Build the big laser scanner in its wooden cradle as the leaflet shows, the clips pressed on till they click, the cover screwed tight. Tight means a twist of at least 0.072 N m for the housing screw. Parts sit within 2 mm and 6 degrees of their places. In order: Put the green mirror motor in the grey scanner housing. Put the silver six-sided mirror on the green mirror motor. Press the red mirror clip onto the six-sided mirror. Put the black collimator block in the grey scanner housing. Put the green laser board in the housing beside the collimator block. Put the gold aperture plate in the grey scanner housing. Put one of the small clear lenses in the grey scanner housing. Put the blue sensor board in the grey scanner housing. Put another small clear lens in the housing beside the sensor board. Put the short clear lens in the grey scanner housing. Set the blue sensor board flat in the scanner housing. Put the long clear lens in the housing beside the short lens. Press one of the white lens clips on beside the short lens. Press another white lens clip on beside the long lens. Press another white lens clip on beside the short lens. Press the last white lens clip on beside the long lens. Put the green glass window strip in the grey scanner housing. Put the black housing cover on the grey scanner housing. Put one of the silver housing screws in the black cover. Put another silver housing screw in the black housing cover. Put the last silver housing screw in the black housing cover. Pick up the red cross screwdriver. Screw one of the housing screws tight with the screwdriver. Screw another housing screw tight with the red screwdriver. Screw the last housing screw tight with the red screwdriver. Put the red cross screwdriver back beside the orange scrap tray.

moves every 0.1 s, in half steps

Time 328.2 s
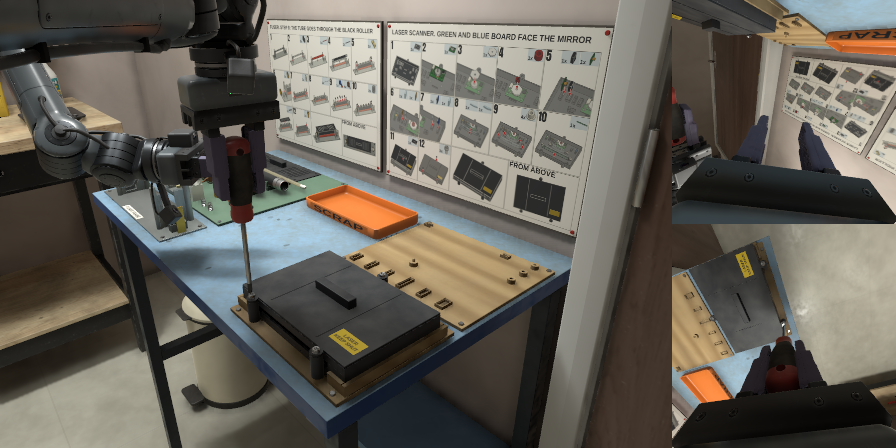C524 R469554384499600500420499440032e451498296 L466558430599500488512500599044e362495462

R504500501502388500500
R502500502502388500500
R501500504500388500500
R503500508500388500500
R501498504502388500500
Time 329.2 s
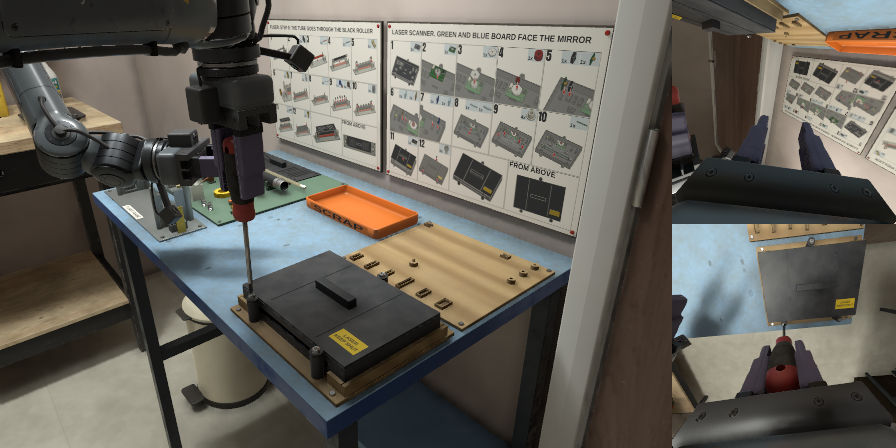C524 R469554386500600500569500427032e439499302 L466558430599500488512500599044e362495462

hold
R500504500500500500500
R500510500500508500500
R502508498500548500500
R501504496500590500500
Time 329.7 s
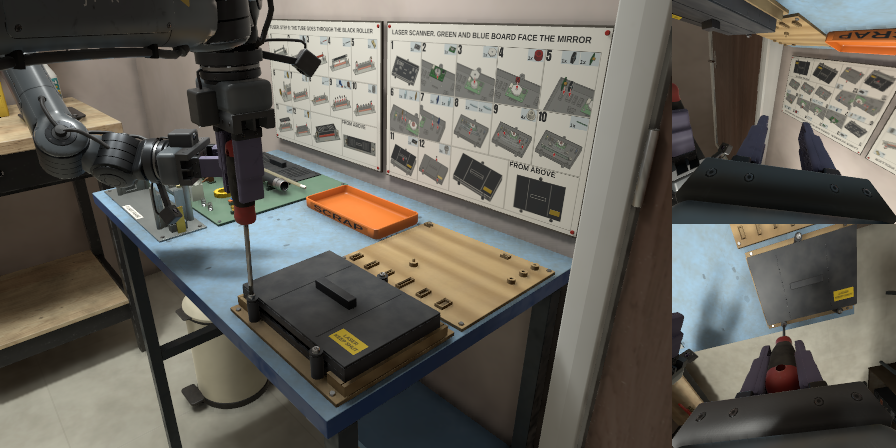C524 R470555385499600500549500413032e440499302 L466558430599500488512500599044e362495462

R497504496500608498500
R499504494500614500500
R499504494500614500500e529496479
R499504496498616500500
R497504496498614500500
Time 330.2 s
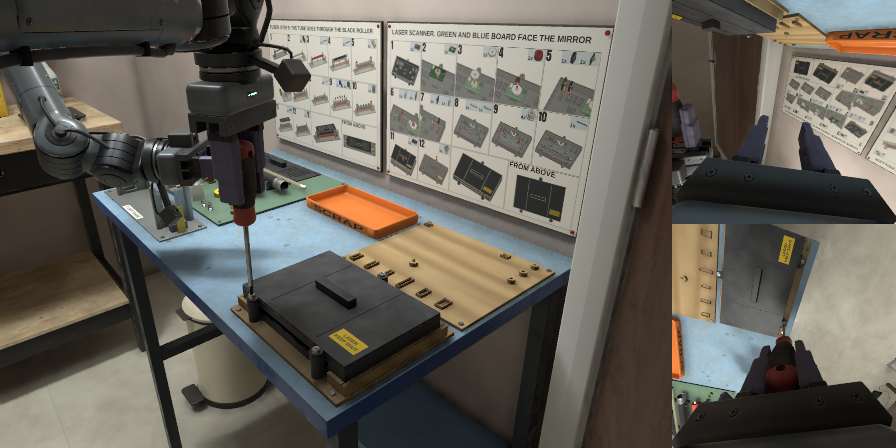C524 R470555384499600500447499415032e446498297 L466558430599500488512500599044e362495462

R495504497498614498500
R495504495500614500500
R493504495500614498500
R494504499498614500500
R494504499498614500500e535504507
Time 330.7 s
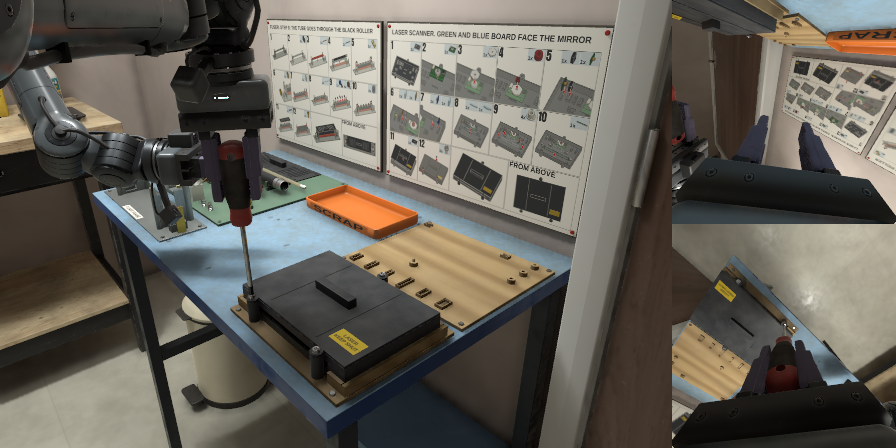C524 R468555384500600500400500505032e456498295 L466558430599500488512500599044e362495462

R496504501498614502500
R496506499500614502500
R492506501500614500500
R496506503498614502500e531504517
R497506505498614502500
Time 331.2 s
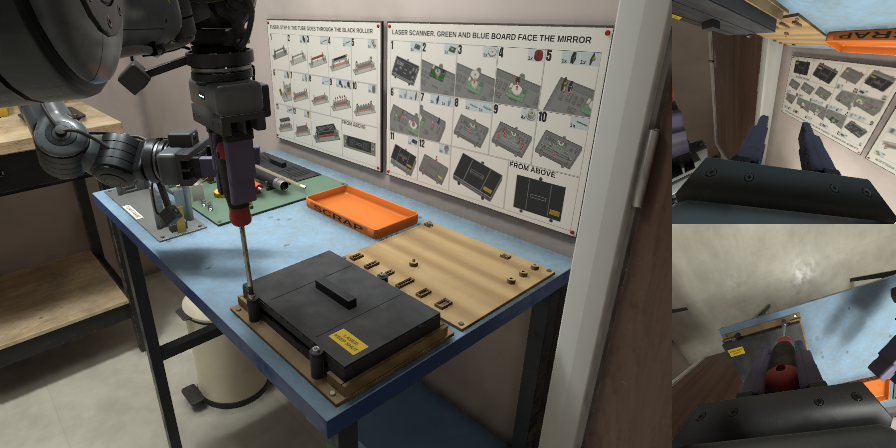C524 R468555385499600500457500590032e464499298 L466558430599500488512500599044e362495462

R494506503500616500500
R497506505500614500500
R497506505500612500500
R501506504500614502500
R502504500502606502500
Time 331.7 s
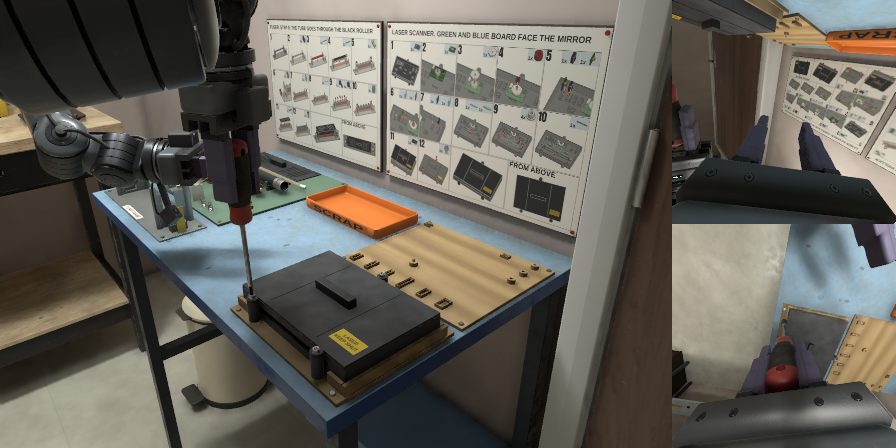C524 R468555386499600499558501581032e473500304 L466558430599500488512500599044e362495462

R498498500502566500500
R498492502500516500500
R496490501500458500500
R498494498500412502500
R495500495500392500500
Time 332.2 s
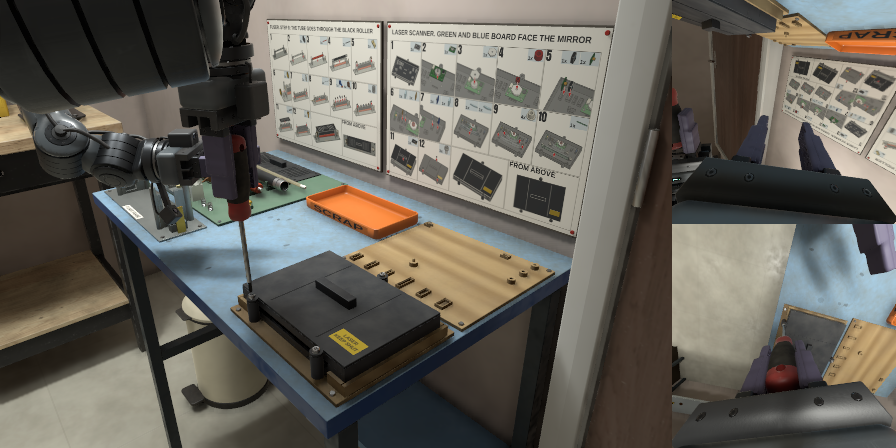C524 R468554386499600500535500594032e474499303 L466558430599500488512500599044e362495462

R495500497500388500500e475498482
R499500494502388500500
R503498493502388502500
R501500494500388500500e475498486
R502500498500388498500
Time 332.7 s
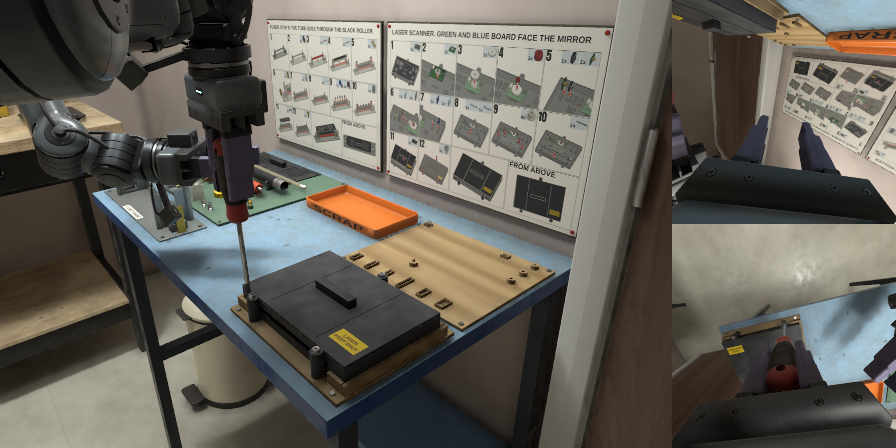C524 R467554384500600500435500576032e465499298 L466558430599500488512500599044e362495462

R506500499500388500500
R504500497500388502500
R501500496502388500500
R504498497502388498500
R506498501500388500500
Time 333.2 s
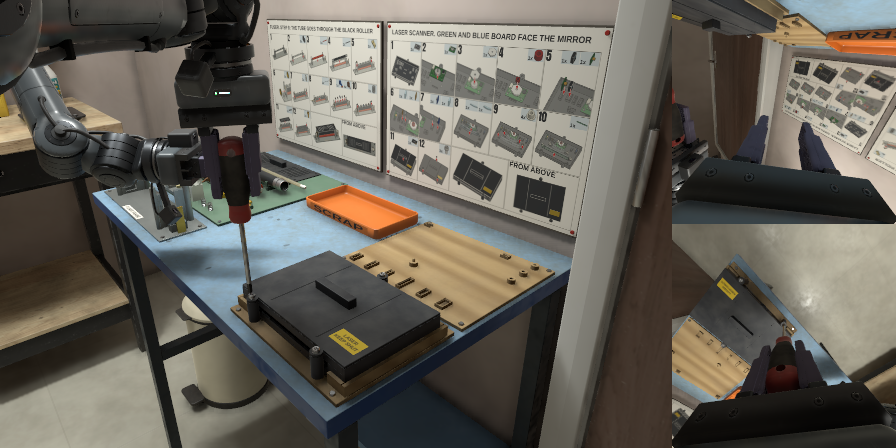C524 R469554384500600500402500479032e457498295 L466558430599500488512500599044e362495462

R505500503500388500500
R502502502500388500500
R506500499502388500500
R504500501502388500500e473500508
R501500506500388500500
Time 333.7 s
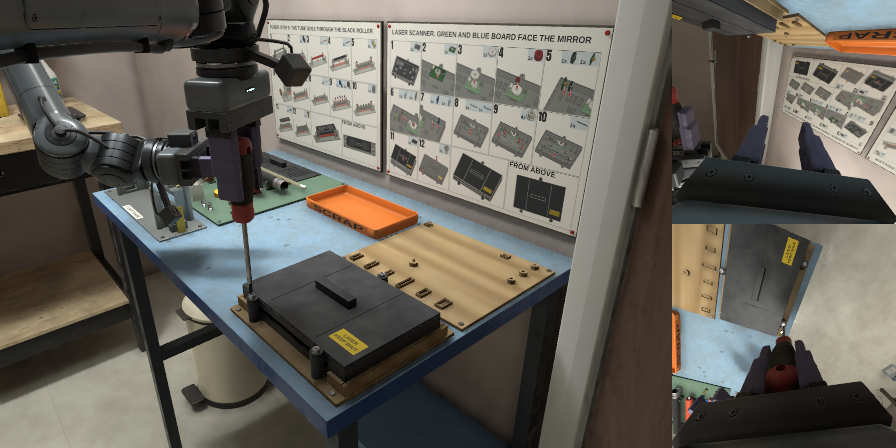C524 R469554384500600500472500404032e448498296 L466558430599500488512500599044e362495462

R503500506500388500500
R501498506500388500500
R498498502502388500500
R498500502502396500500
R499500504500436500500
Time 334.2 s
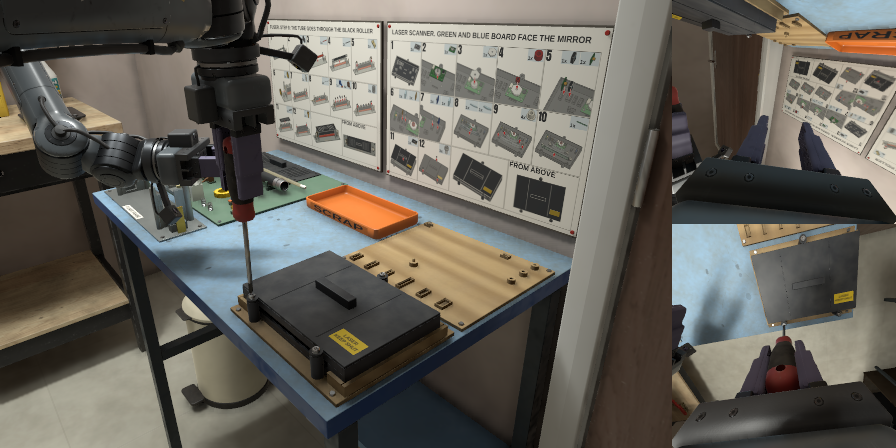C524 R469554385500600500566500425032e441499300 L466558430599500488512500599044e362495462

hold
hold
R498500498
R498502498500500500500
R500506500
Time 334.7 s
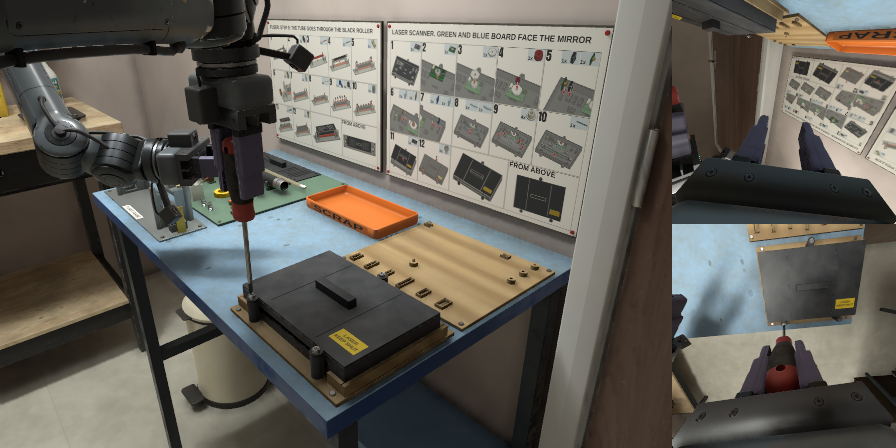C524 R469554385500600500569500427032e441499301 L466558430599500488512500599044e362495462

R500512500500508500500
R500510498500548500500
R501504496500590500500
R501506494500608500500e527498482
R499506494500612500500
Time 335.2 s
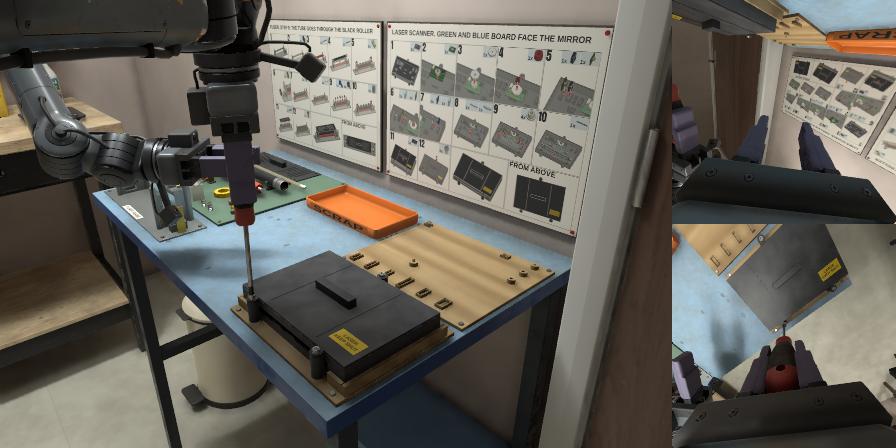C524 R470555385499600500509500400032e444499298 L466558430599500488512500599044e362495462

R499506496498614500500
R497506496498614500500
R497506496498614500500
R495506493500614500500
R495506495500614500500e540498494
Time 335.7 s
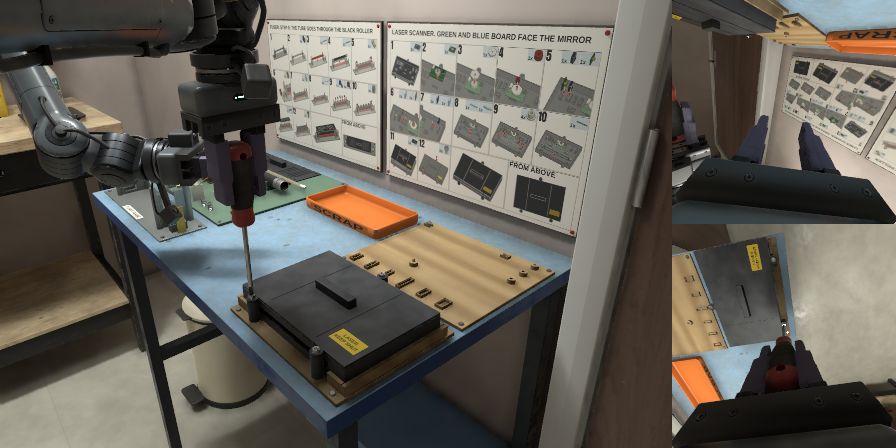C524 R469555384500600501417500444032e451498295 L466558430599500488512500599044e362495462

R493506497498614500500
R494506501496616501500
R492506501498614500500
R492506499500612500500
R494506499500612502500
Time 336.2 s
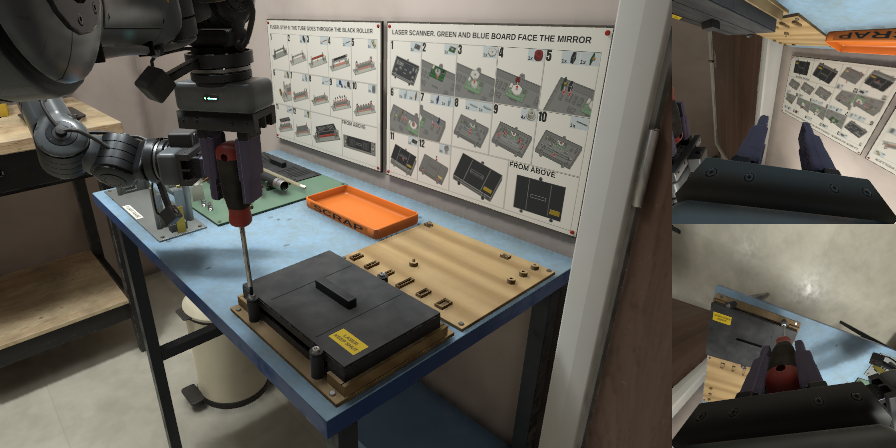C524 R468555384500600500411500546032e463498297 L466558430599500488512500599044e362495462

R496506503498614502500
R497506505498614502500
R492506503500614500500
R494506503500614500500
R499506504500614502500
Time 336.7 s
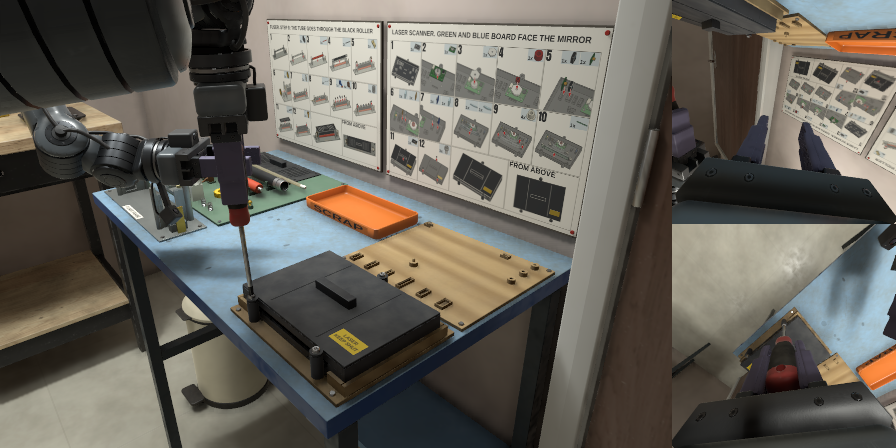C524 R468555385500600500498500600032e471499301 L466558430599500488512500599044e362495462

R499506504500616502500
R499506504500614500500
R499504504500606500500
R500498502500566502500e500500502
R500492498502516502500
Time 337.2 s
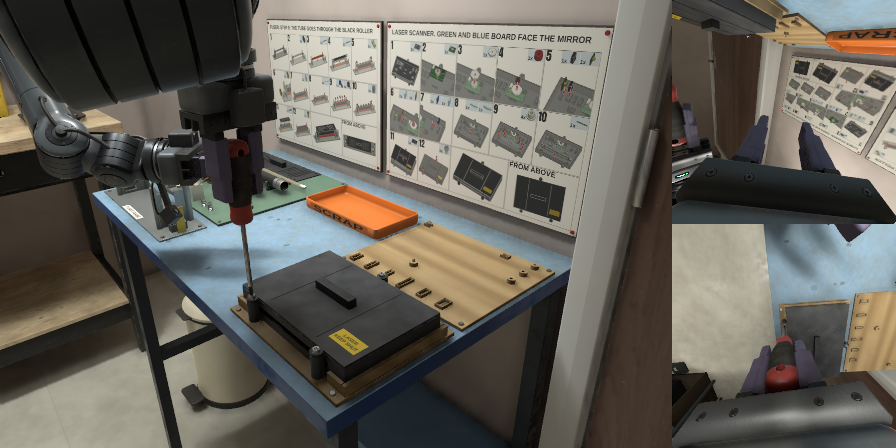C524 R468555386499600499572501570032e476500306 L466558430599500488512500599044e362495462

R496490499502458500500
R495494497502410500500
R495500497500390500500
R497500496500388500500
R499500496502388500500
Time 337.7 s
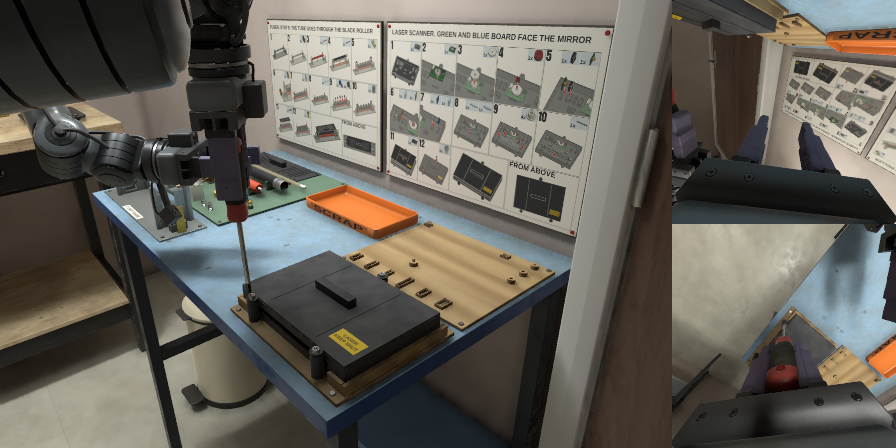C524 R467554385500600500492500600032e471499301 L466558430599500488512500599044e362495462

R501500494502388500500
R501500496500388500500
R504500497500388500500e476498490
R504500497500388500500
R504500497500388500500
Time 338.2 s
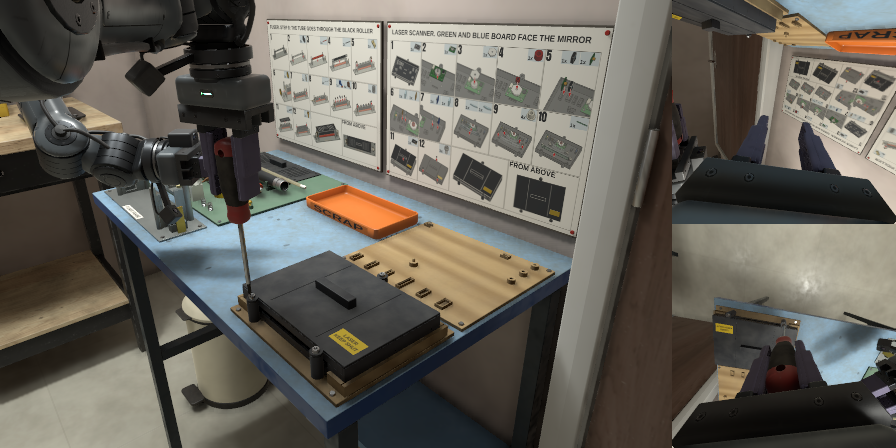C524 R468554384499600500409500541032e462498297 L466558430599500488512500599044e362495462

R504500499500388500500
R506498499502388500500
R506498499502388500500
R504500499500388500500
R505500503500388500500
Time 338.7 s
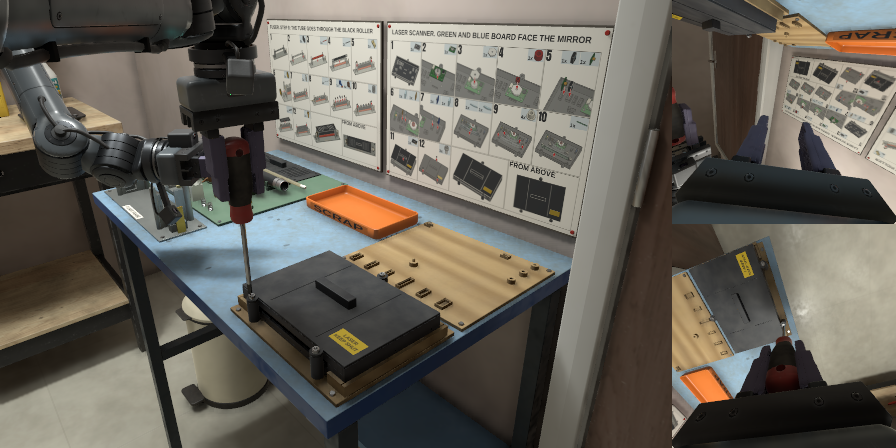C524 R469554384499600500420499440032e453498295 L466558430599500488512500599044e362495462

R504500501502388500500
R502500502502388500500
R503500506500388500500
R503500506500388500500e482504513
R501498504502388500500
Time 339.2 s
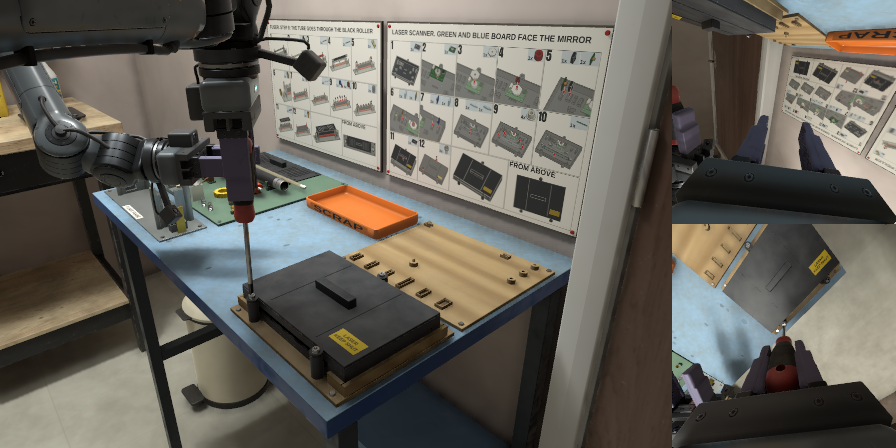C524 R470554385499600500514500401032e445498298 L466558430599500488512500599044e362495462

R498498502502388500500
R497500507500396500500
R499500504500436500500
R500500500500478500500
R500500498
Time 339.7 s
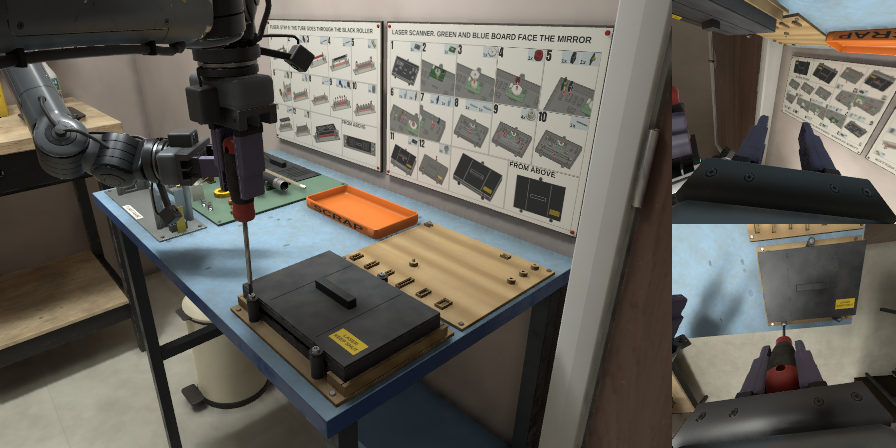C524 R469554385500600500569500427032e441499301 L466558430599500488512500599044e362495462

hold
R500500502
R500508500
R500514500500508500500
R502510498500546500500
R501508496500590500500
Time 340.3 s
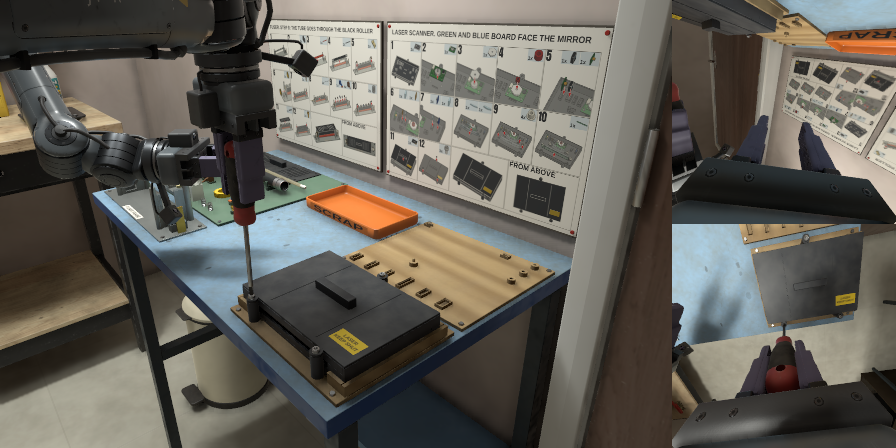C524 R470555386499600500557500418032e442499300 L466558430599500488512500599044e362495462

R501508494500610500500
R497508492500614498500
R497508494498614498500
R499508494498614500500
R497508494498614500500
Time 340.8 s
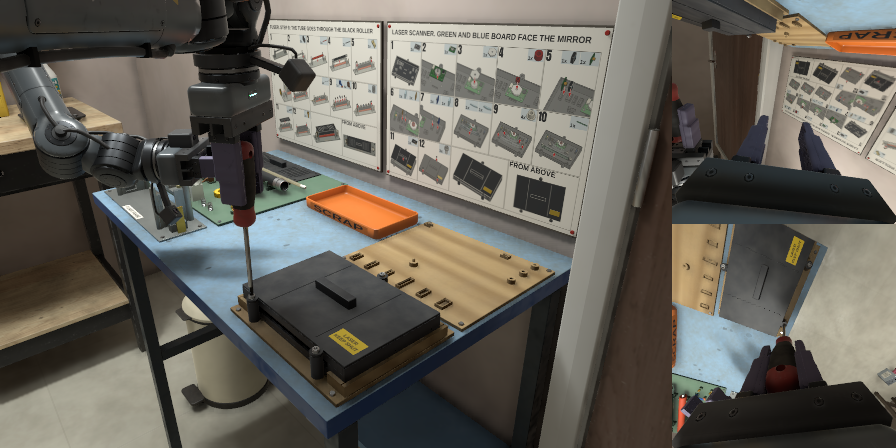C524 R469555385500600500457500410032e449498296 L466558430599500488512500599044e362495462

R495508493500614500500
R491508495498614498500e543500493
R493508497498614500500e537502502
R495508497498614502500e533502505
R494508499498614502500e526502508
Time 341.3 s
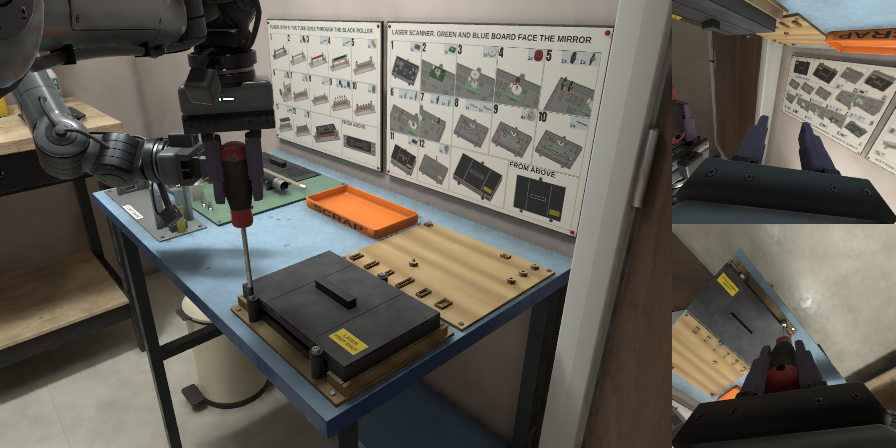C524 R469555384500600501400500495032e458498295 L466558430599500488512500599044e362495462

R492508499498614500500
R492508501498614500500
R494508503498614502500
R494508501500614502500
R492508503500614500500
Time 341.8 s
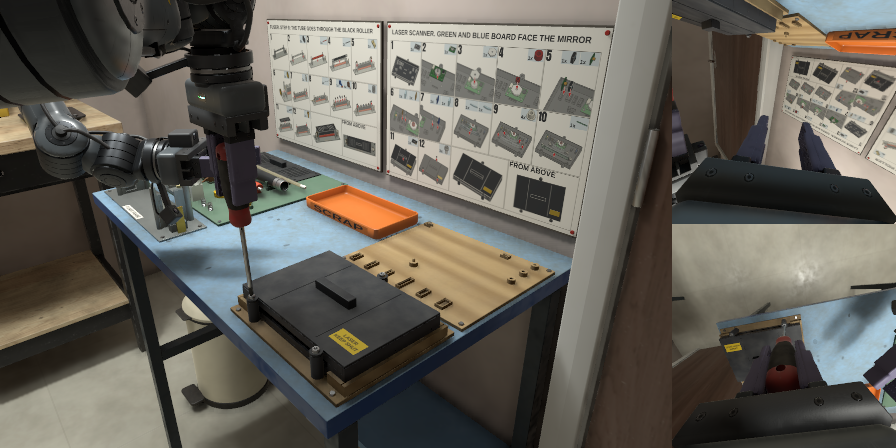C524 R468555385500600500447500585032e467499299 L466558430599500488512500599044e362495462

R496508503500614502500
R497508505500614502500
R497508505500614500500e522504525
R501508504500614502500e511504520
R501506504500606502500e502504512
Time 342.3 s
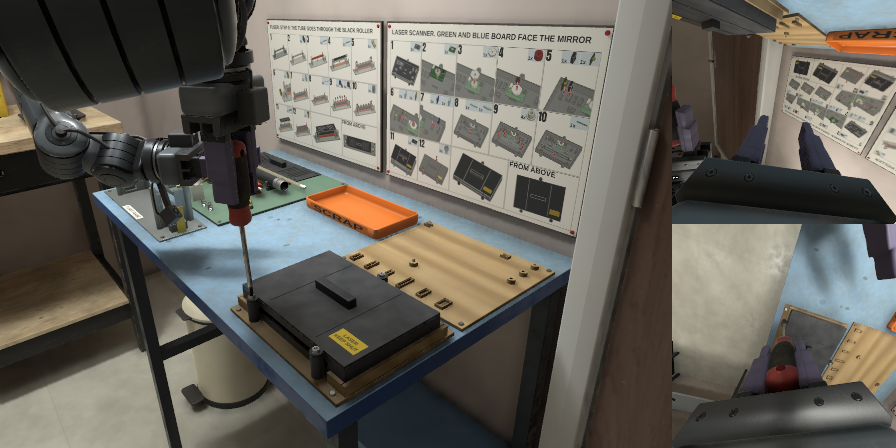C524 R468555386500600499549501587032e475500305 L466558430599500488512500599044e362495462

R498500502500568500500
R496494499502516500500
R493492497502458500500
R496496499500410502500
R499500496500392502500
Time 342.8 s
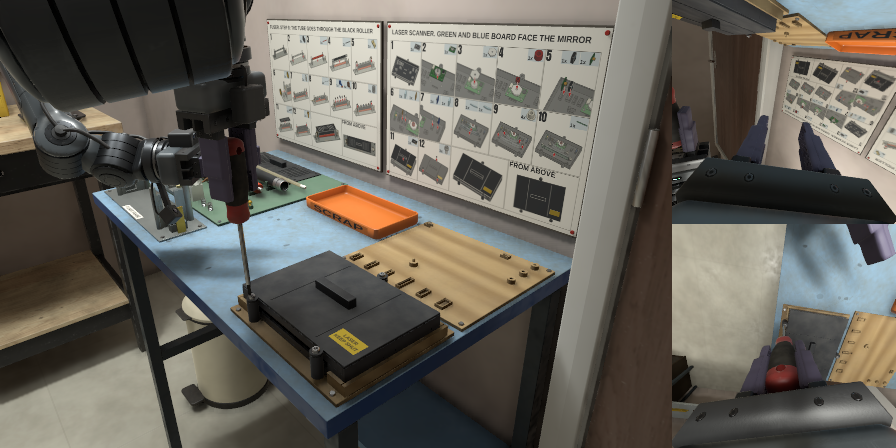C524 R467554386500600500544500590032e475499304 L466558430599500488512500599044e362495462

R497500494502388500500
R499498494502386500500
R501498496500388500500
R502500498500388500500
R503500493502388500500
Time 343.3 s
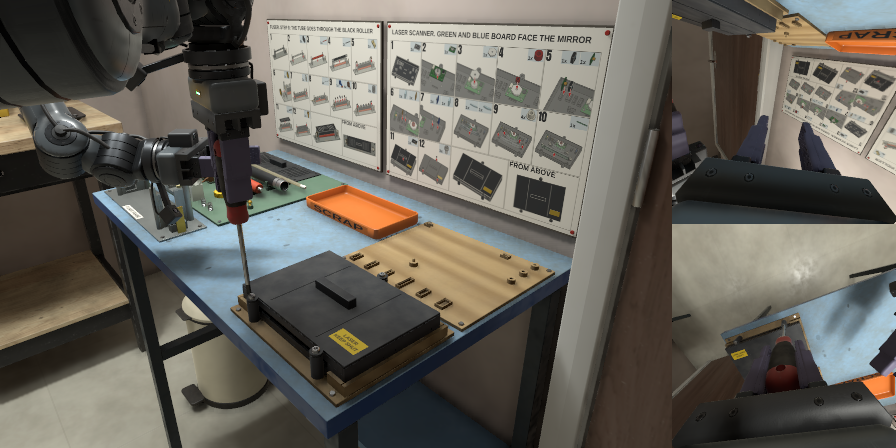C524 R467554384499600500443500582032e465499298 L466558430599500488512500599044e362495462

R503500493502388500500
R506500497500388500500e478496491
R506500501500388500500
R506500501500388500500
R504500497502388500500
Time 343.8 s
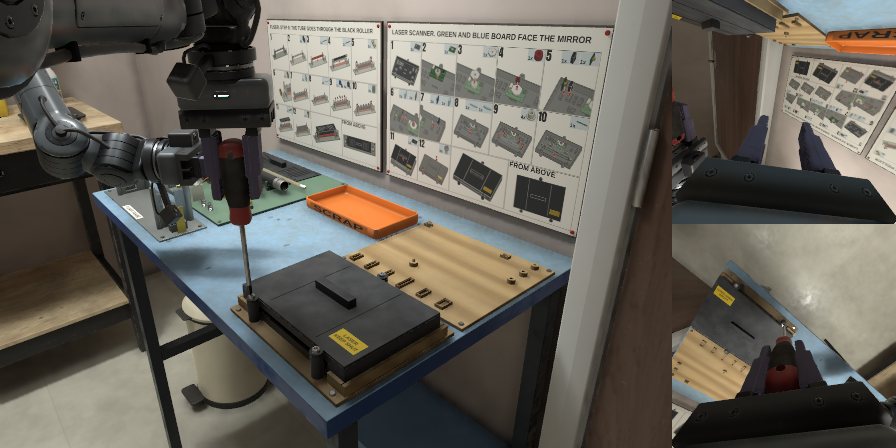C524 R468554384499600500401499489032e457498295 L466558430599500488512500599044e362494462

R506500499502388500500
R504500501502388500500
R503500506500388498500
R501498506500388498500
R505498503502388500500
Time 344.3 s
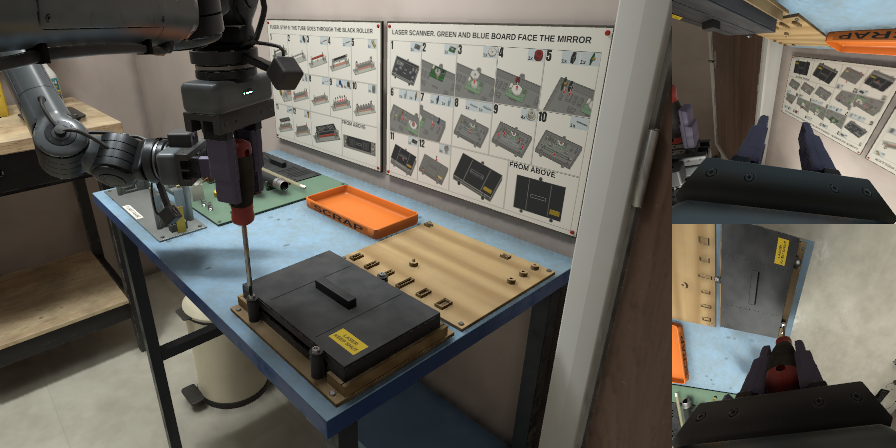C524 R469554384500600500462500408032e450498296 L466558430599500488512500599044e362495462

R501500506500388502500
R499500506500388500500
R501500506502388500500
R498500502500396500500e480502513
R496500501500436500500
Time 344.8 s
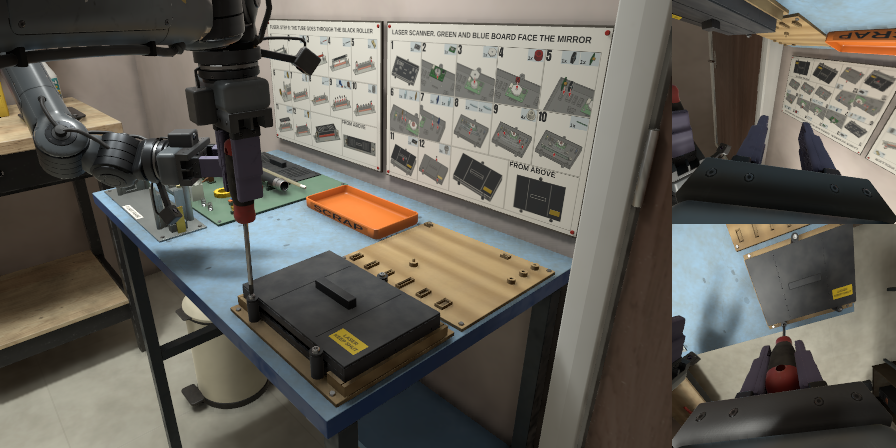C524 R469554385500600500561500421032e442499300 L466558430599500488512500599044e362495462

R500500502500478500500
hold
hold
R500506500
R500512500500508500500
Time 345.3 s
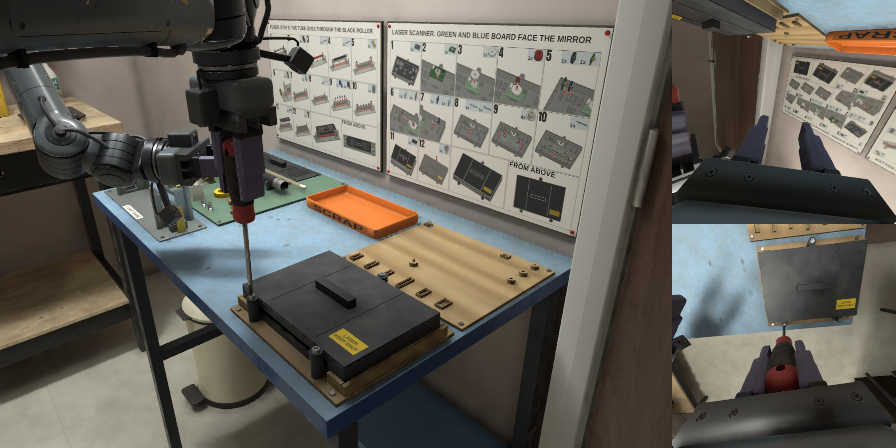C524 R469555386500600500569500427032e442499301 L466558430599500488512500599044e362495462

R502510498500548500500
R501508496500590500500
R501508494500610500500
R501508494500614500500
R497508496498614498500e540498482
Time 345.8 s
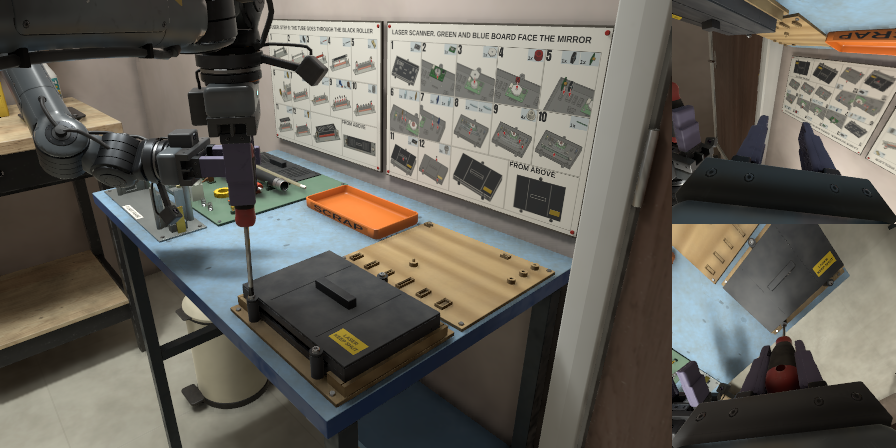C524 R470555385499600500498500400032e445498298 L466558430599500488512500599044e362495462

R495508497498614498500e542500483
R497508492500614500500e534500487
R495508493500614500500e531498489
R495508497498614500500e528500498
R493508497498614500500
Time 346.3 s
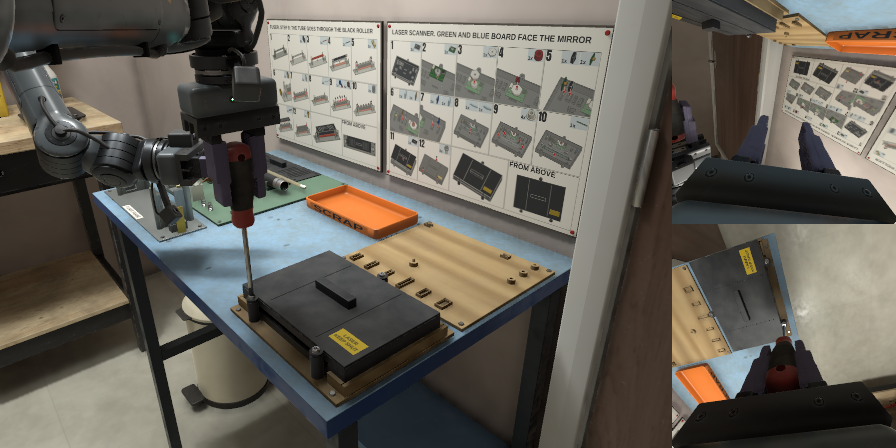C524 R469555384499600501412500453032e454498295 L466558430599500488512500599044e362495462

R491508497498614500500
R494508499498614502500
R492508501498614500500
R490508502498614500500
R494508501500614502500
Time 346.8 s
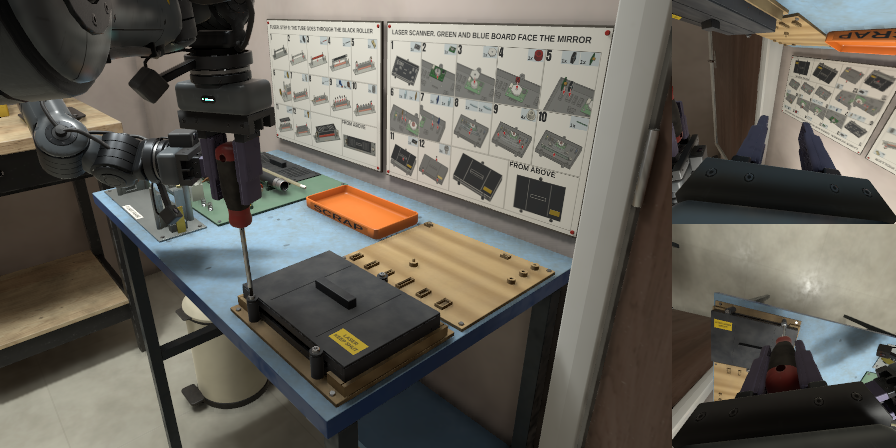C524 R468555384500600500417500556032e464499297 L467558430599500488512500599044e362495462

R494508501500614502500
R494508503500614502500
R494508503500614502500e520506525
R496508503500614502500
R497508505500614502500
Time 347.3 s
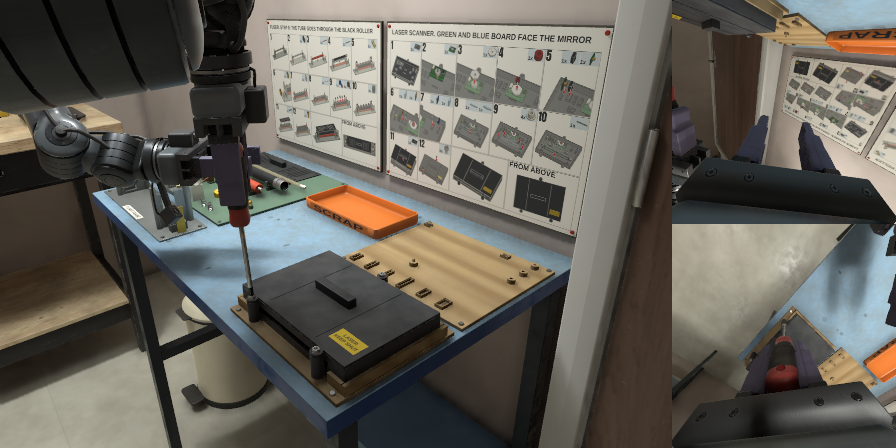C524 R468555385500600500519500598032e474499304 L466558430599500488512500599044e362495462

R497508505500614500500
R501506504500606502500e498504512
R499500504500566502500
R496494501502516500500
R496492499502458502500
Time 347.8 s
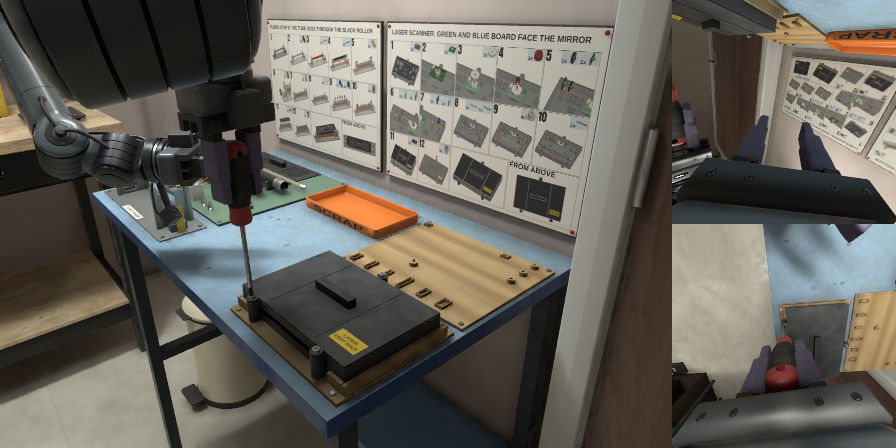C524 R468555386500600500571500571032e477499306 L466558430599500488512500599044e362495462

R496494499500412502500
R493500495500392500500
R499500494502388500500
R499500496500388500500
R501500496500388500500
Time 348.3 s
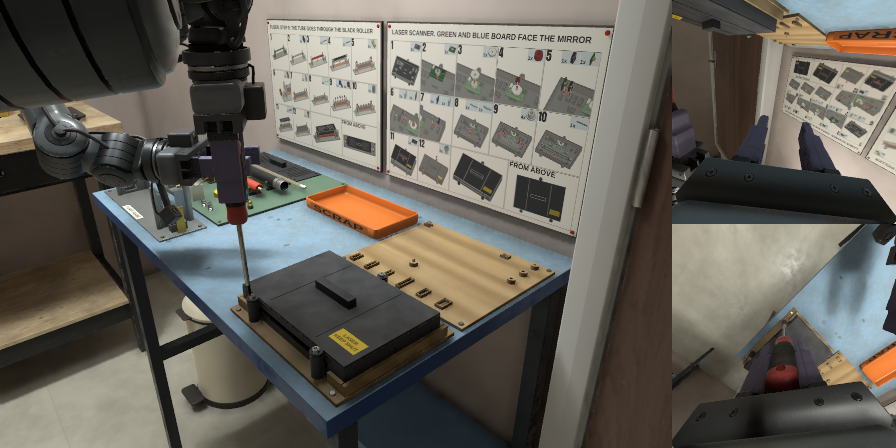C524 R467555385500600500482500598032e469499300 L466558430599500488512500599044e362494462

R503498493502388500500
R501500496500388500500
R504500497500388500500
R506500499500388500500
R503500493502388500500e472498490
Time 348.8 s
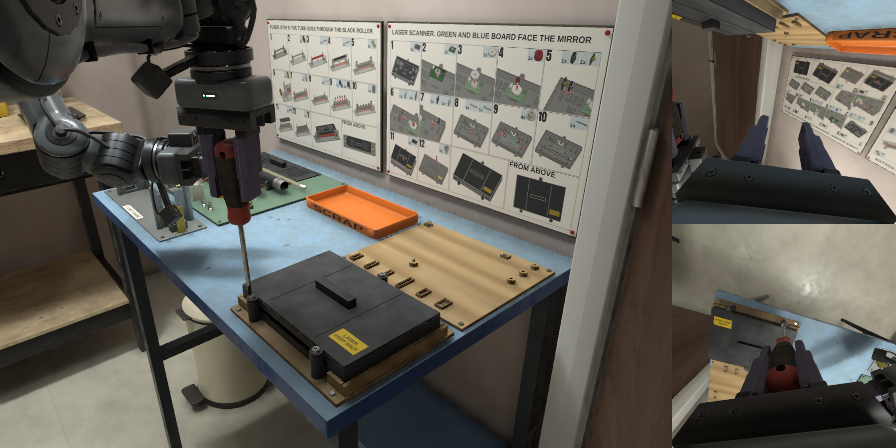C524 R468555384499600500405500532032e460498296 L466558430599500488512500599044e362494462

R506500497502388500500
R508500501500388500500
R507500503500388500500
R505500503500388500500
R504498501502388500500
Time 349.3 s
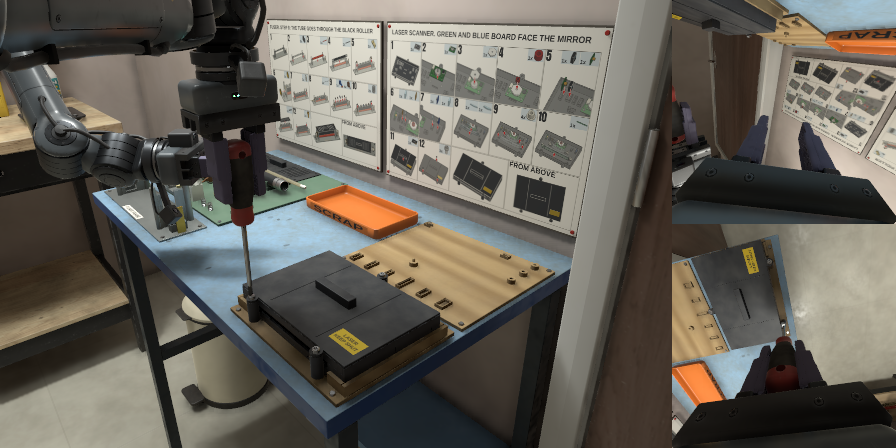C524 R469555384499600500427499432032e452498296 L466558430599500488512500599044e362495462

R503498504502388500500
R503500504502388500500
R503500508500388500500
R501500508500388500500
R499500506500386500500
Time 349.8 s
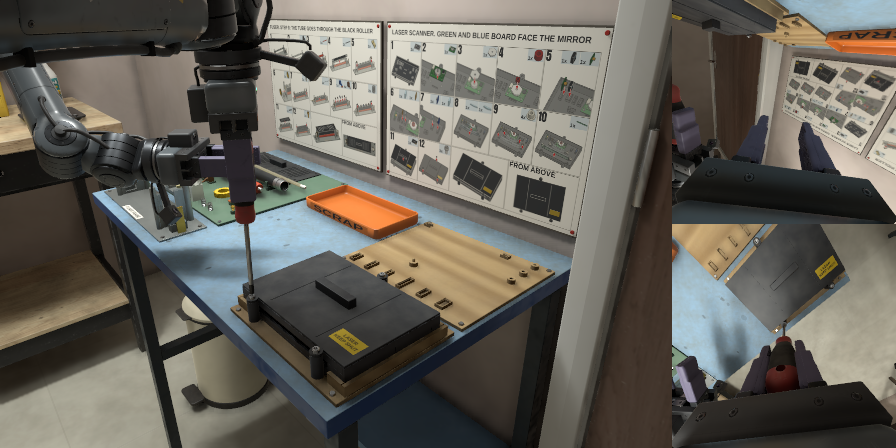C524 R470554385499600500525500403032e444499299 L466558430599500488512500599044e362495462

R496500503500396500500
R498500500502436500500
hold
hold
R498498500500500500500
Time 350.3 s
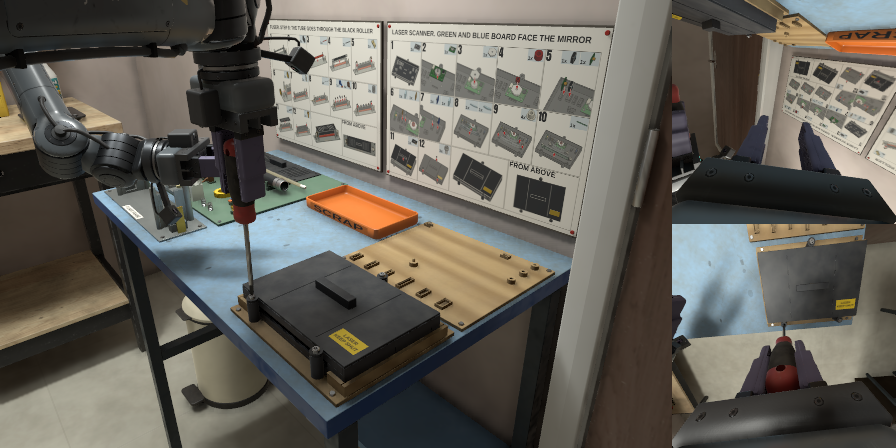C524 R470555386500600500569500427032e441499301 L466558430599500488512500599044e362495462

R498500500
R500506500
R501512504498508500500
R500508502498542500500
R502506498500578500500e522496482
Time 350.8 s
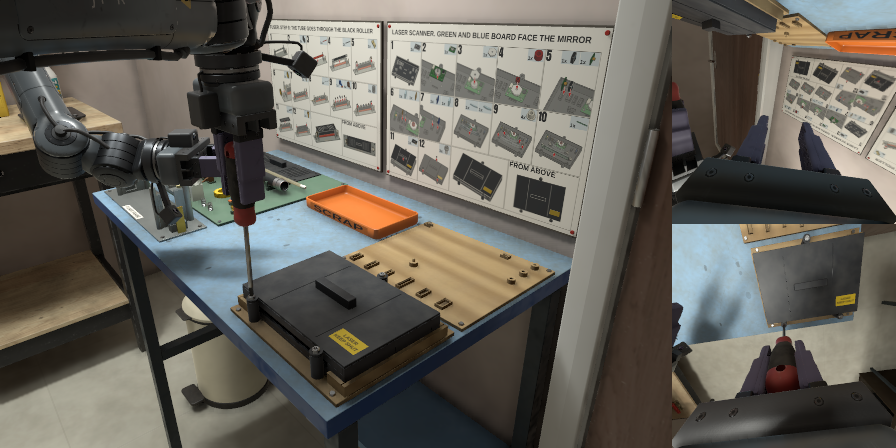C524 R470556386499600499558499419032e442499301 L466558430599500488512500599044e362495462

R501506494502596500500
R501506492502600500500
R497506494500600498500
R499506496498600500500
R499506496498598500500
